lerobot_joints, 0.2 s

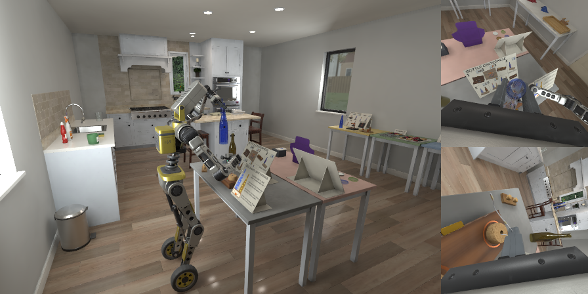R joints 32 26 -49 92 97 -57 33, 408 41 159, -7 91 -41, 13 41 90, 0. L joints 101 34 -42 107 86 -98 -147, 432 83 602, 59 -49 -65, -64 -77 0, 29. Torso joints 447. Base. Camera -366 -1578 777, 40 88 -26, 91 -42 0
{"right_j1.pos": 31.5, "right_j2.pos": 25.8, "right_j3.pos": -48.5, "right_j4.pos": 91.8, "right_j5.pos": 96.8, "right_j6.pos": -57.4, "right_j7.pos": 33.1, "right_grip.pos": 0, "left_j1.pos": 100.9, "left_j2.pos": 33.9, "left_j3.pos": -42.3, "left_j4.pos": 106.8, "left_j5.pos": 85.9, "left_j6.pos": -97.6, "left_j7.pos": -146.8, "left_grip.pos": 26, "t1.pos": 446.9, "forward.pos": 0.0, "left.pos": 0.0, "turn_left.pos": 0.0}

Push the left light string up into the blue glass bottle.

{"right_j1.pos": 30.1, "right_j2.pos": 24.6, "right_j3.pos": -47.1, "right_j4.pos": 91.4, "right_j5.pos": 99.5, "right_j6.pos": -55.5, "right_j7.pos": 44.7, "right_grip.pos": 0, "left_j1.pos": 101.0, "left_j2.pos": 33.9, "left_j3.pos": -42.3, "left_j4.pos": 106.8, "left_j5.pos": 86.0, "left_j6.pos": -97.7, "left_j7.pos": -146.7, "left_grip.pos": 1, "t1.pos": 447.0, "forward.pos": 0.0, "left.pos": 0.0, "turn_left.pos": 0.0}
